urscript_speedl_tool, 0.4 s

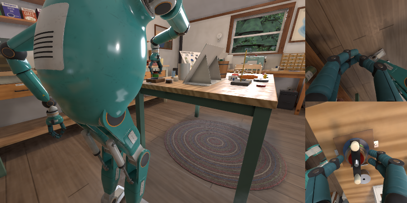R 23 76 1078, 1 100 1, 78 -1 63, 59, tips 0 -39 145, 12 37 146, -12 37 146. L -635 457 747, 1 100 1, 91 -1 41, 0, tips 0 4 145, 12 -3 146, -12 -3 146. Base. Camera 936, 0 29 96, 100 2 0

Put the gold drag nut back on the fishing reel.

speedl(in_tool([-0.002, 0.003, -0.132, -0.02, 0.02, 0.04]), a=5) # right
rq_move(143) # right
set_thumb([0.000, 0.008, 0.000]) # right
set_index([0.000, -0.007, 0.000]) # right
set_middle([0.000, -0.007, 0.000]) # right
speedl(in_tool([0.000, 0.000, 0.000, 0.00, 0.00, 0.00]), a=5) # left
rq_move(255) # left
set_thumb([0.000, 0.000, 0.000]) # left
set_index([0.000, 0.000, 0.000]) # left
set_middle([0.000, 0.000, 0.000]) # left
set_base([0.000, 0.000, 0.000])
